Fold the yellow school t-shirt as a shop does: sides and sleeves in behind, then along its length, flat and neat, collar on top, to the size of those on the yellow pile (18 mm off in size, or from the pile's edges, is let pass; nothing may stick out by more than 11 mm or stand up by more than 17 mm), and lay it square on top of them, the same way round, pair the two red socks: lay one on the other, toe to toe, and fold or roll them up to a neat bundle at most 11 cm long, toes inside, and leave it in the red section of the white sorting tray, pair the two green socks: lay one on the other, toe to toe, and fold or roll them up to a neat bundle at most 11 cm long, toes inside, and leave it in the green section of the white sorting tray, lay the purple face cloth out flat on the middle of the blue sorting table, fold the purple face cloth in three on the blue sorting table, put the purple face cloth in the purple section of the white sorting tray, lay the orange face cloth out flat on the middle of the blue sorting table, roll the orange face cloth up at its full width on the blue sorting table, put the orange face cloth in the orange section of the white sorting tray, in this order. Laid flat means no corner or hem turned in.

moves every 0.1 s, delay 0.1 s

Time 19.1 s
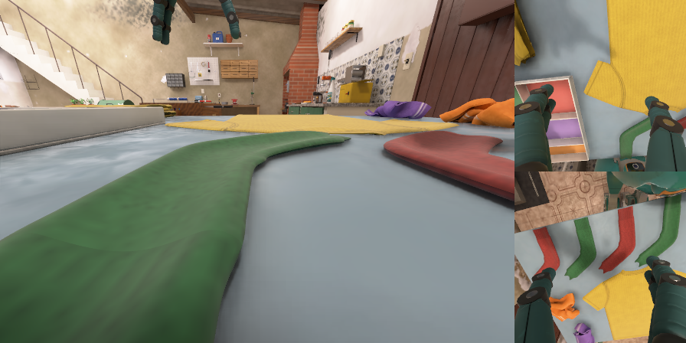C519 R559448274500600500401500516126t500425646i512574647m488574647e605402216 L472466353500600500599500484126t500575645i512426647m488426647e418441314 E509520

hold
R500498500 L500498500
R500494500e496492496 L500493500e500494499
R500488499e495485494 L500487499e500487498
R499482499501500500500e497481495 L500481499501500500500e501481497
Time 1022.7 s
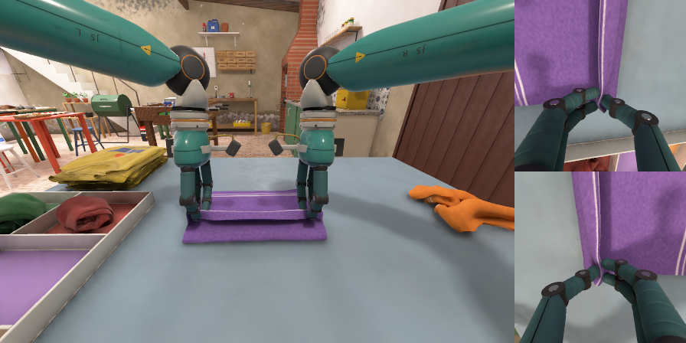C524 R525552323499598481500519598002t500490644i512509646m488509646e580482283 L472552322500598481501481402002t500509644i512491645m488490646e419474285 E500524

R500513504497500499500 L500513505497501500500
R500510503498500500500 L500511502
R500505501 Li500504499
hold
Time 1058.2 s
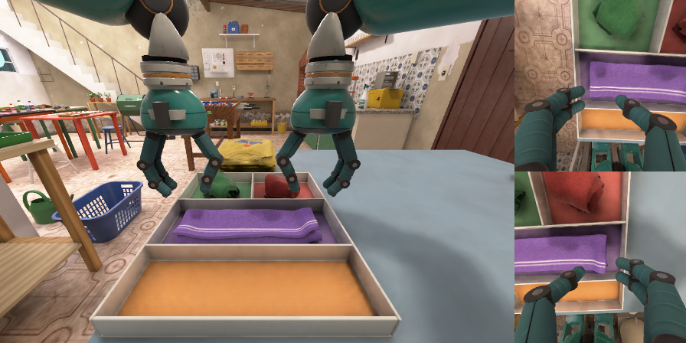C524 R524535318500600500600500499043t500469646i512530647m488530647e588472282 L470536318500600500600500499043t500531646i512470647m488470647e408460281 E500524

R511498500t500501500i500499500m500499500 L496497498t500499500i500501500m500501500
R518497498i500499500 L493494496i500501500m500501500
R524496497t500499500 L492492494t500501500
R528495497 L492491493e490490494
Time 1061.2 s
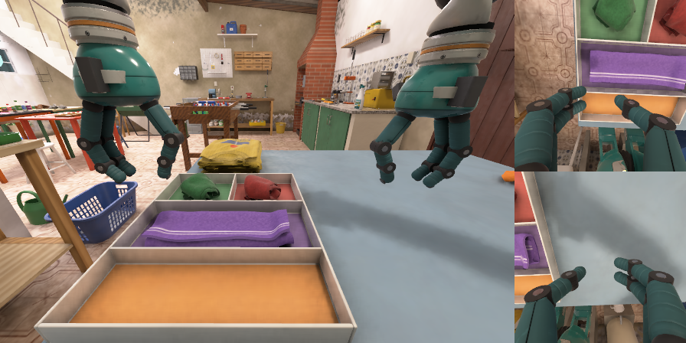C524 R558529314500600500600500499040t500471645i512528647m488528647e616466265 L459525311501600500600499499040t500529645i512472647m488472647e397452273 E500524

B504473500
B504472500
B504470500
B504469501
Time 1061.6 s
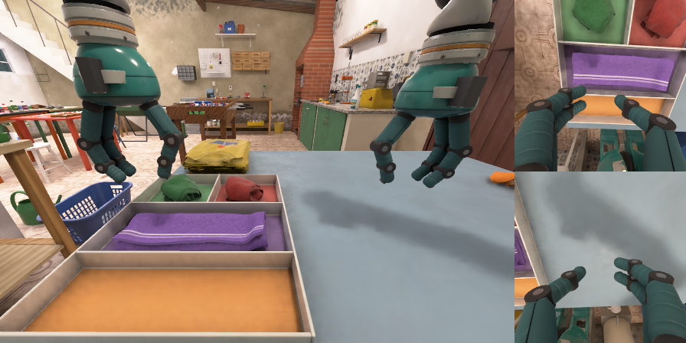C524 R558529314500600500600500499040t500471645i512528647m488528647e616466265 L459525311500600500600500499040t500529645i512472647m488472647e397452273 E500524

B505467501
B505466501
B505465500
B505464500
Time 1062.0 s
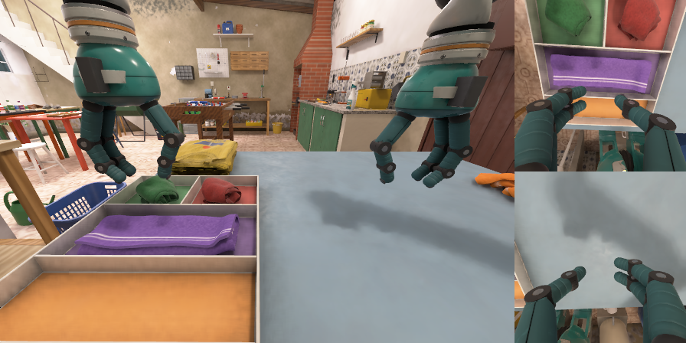C524 R558529314500600500600500499040t500471645i512528647m488528647e614466265 L459525311500600500600500499040t500529645i512472647m488472647e396452273 E500524

R500500500 B506462500
B506462501
B506461501
B506461500
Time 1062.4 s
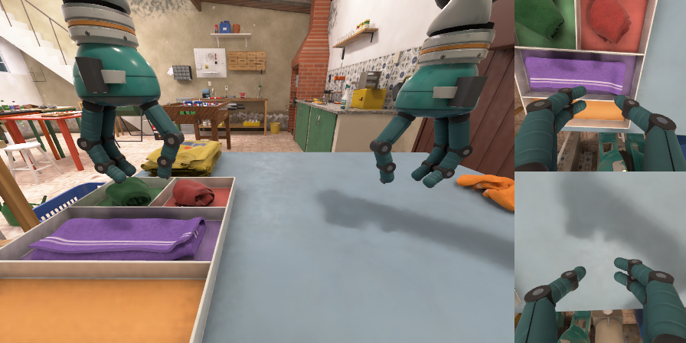C524 R558529314500600500600500499040t500471645i512528647m488528647e616466265 L459525311500600500600500499040t500529645i512472647m488472647e398452273 E500524

R499499500501500500500 B506460500
R500500500 B506459501
B506459501
B506459500
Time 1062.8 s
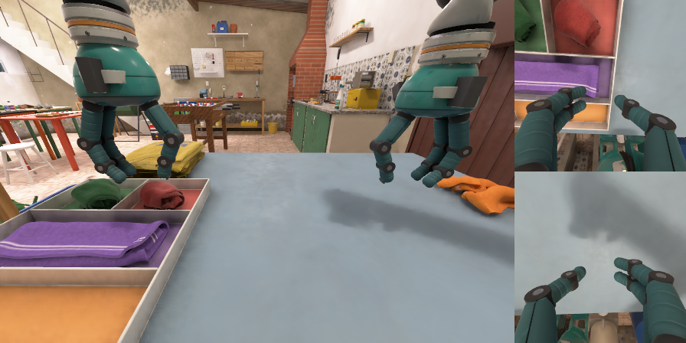C524 R558529314500600501600500499040t500471645i512528647m488528647e617466265 L459525311500600500600500499040t500529645i512472647m488472647e398452273 E500524

B506459500
B506459501
B506459501
B506459500
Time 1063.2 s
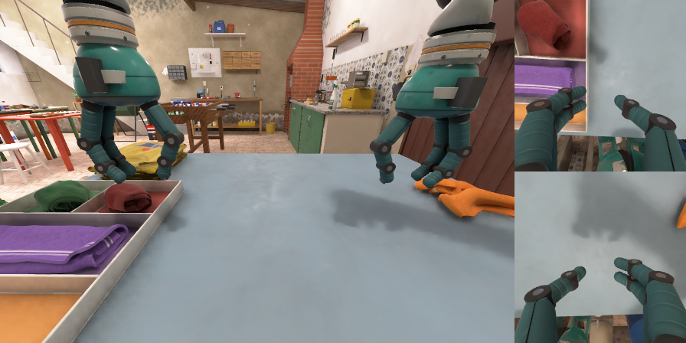C524 R558529314500600501600500499040t500471645i512528647m488528647e617466265 L459525311500600500600500499040t500529645i512472647m488472647e398452273 E500524

B506460500
B506460501
B505461501
B505462500
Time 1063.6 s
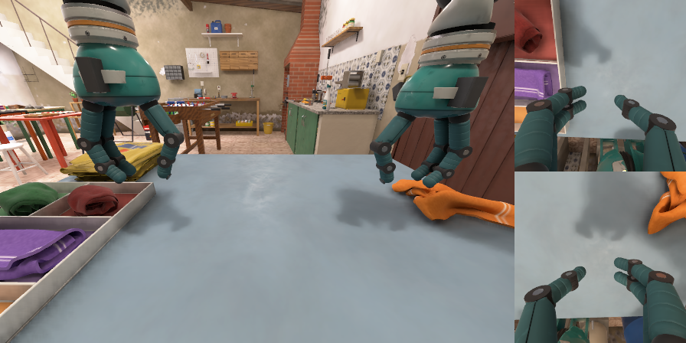C524 R558529314500600501600500499040t500471645i512528647m488528647e617466265 L459525311500600500600500499040t500529645i512472647m488472647e398452273 E500524

B506463500
B506463501
B505464501
B505466500
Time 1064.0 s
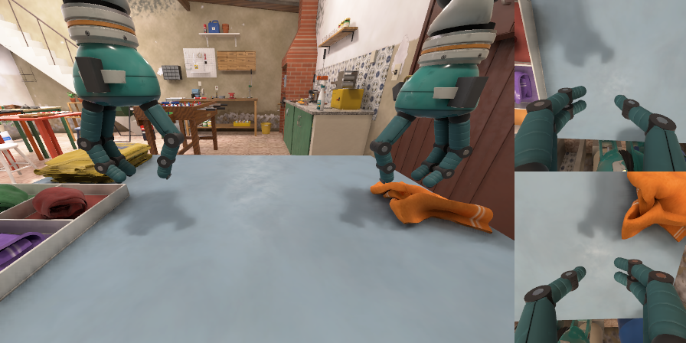C524 R558529314500600501600500499040t500471645i512528647m488528647e617466265 L459525311500600500600500499040t500529645i512472647m488472647e398452273 E500524

B505468500
B505469500
B504470501
B504471501
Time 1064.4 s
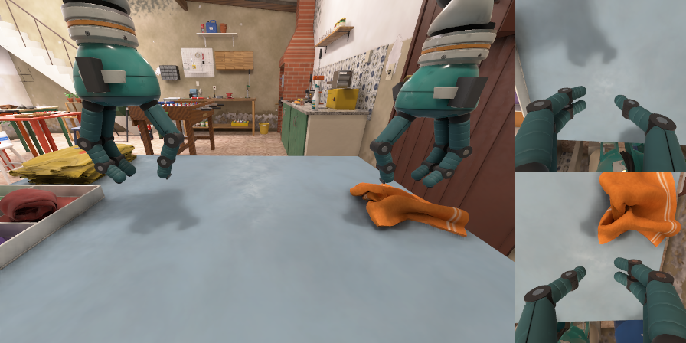C524 R558529314500600501600500499040t500471645i512528647m488528647e616466265 L459525311500600500600500499040t500529645i512472647m488472647e397452273 E500524

B504473500
B504475500
B503476500
B503478500
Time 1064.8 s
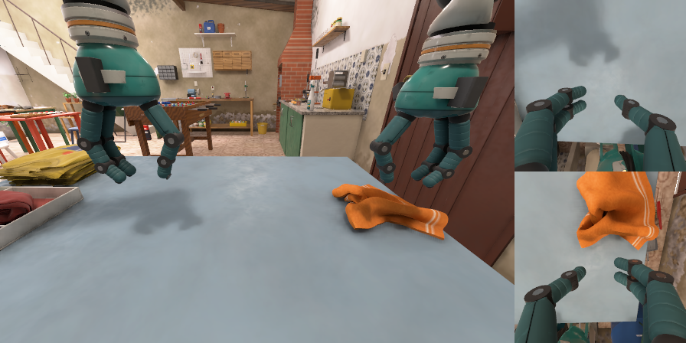C524 R558529314500600501600500499040t500471645i512528647m488528647e614466265 L459525311500600500600500499040t500529645i512472647m488472647e395452273 E500524

B503481500
B503483501
B502484501
B502486500
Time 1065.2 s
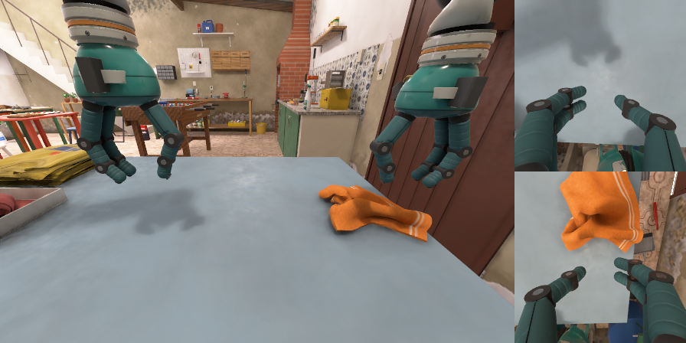C524 R558529314500600501600500499040t500471645i512528647m488528647e615466265 L459525311500600500600500499040t500529645i512472647m488472647e396452273 E500524

B502489500
B501491500
B501493500
B501495500
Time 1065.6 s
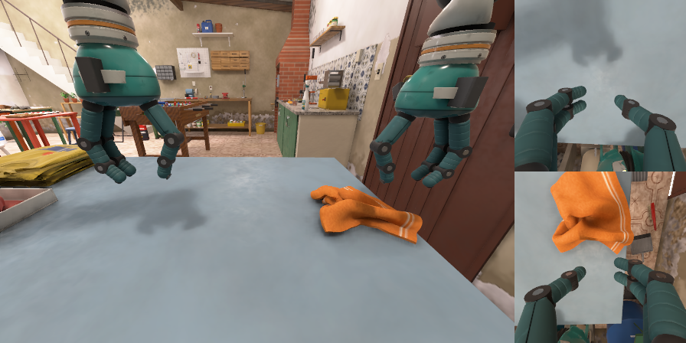C524 R558529314500600501600500499040t500471645i512528647m488528647e615466265 L459525311500600500600500499040t500529645i512472647m488472647e396452273 E500524

hold
hold
hold
E499501
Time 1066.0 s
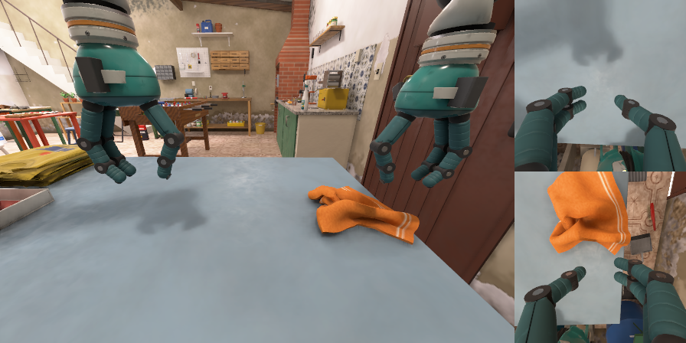C524 R558529314500600501600500499040t500471645i512528647m488528647e615466265 L459525311500600500600500499040t500529645i512472647m488472647e396452273 E500524

E484502
E457503
E430505
E417506
